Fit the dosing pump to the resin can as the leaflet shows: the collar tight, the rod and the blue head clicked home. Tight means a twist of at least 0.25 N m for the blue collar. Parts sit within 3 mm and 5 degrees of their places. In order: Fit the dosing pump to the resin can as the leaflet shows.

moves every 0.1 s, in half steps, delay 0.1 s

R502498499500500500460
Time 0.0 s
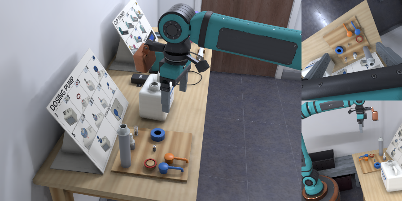C534 R517626444500600500455500411110

R500500500500500500460
R499504498500502500460
R492516499500506500476
R484530500500512500500
R474544501500516500500
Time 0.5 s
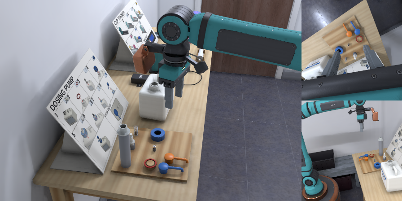C534 R516628444500600500453500412056

R467556502500520500500
R463564500500522500500
R462568498501522502500
R463568497501522502500
R463568497501522502500
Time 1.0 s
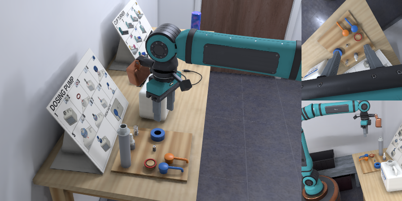C534 R507643444500600500439500421056

R466570497498524501500
R469570500498524501500
R474572501500522500500
R480574501500518500500
R484574500501512502500
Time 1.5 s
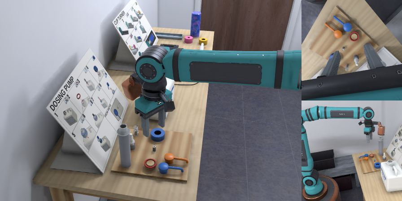C534 R501657444500600500428500431056

R489574499
R493574498
R496574498
R500572500
R501564502
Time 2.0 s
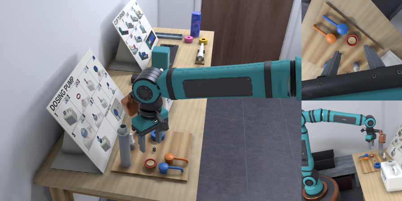C534 R499673444500600500425500434056

R501554502
R503544500
R503532500
R503520500
hold
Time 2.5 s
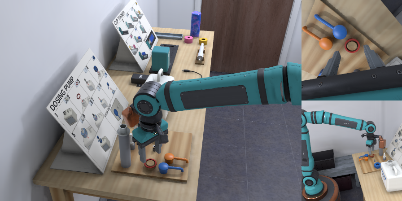C534 R499684444500600500425500434056

R500502500
hold
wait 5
R504494499
hold
hold
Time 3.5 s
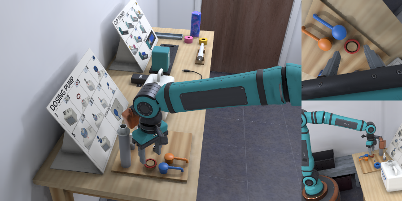C534 R499685444500600500425500434056

hold
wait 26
R500502500
R500506500
R500512500
R500516500499502498500
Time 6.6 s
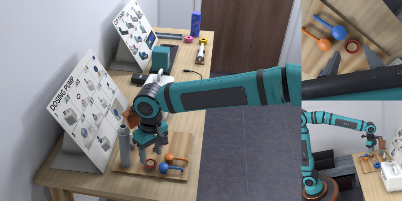C534 R499686444500600500425500434056

R499518498
R499520498
R500520500
R503520500
R503516500
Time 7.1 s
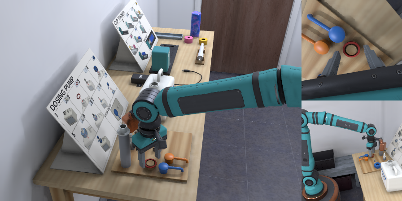C534 R498690444501600500425500434056

hold
R502502499
hold
hold
R503498500500500500497
hold
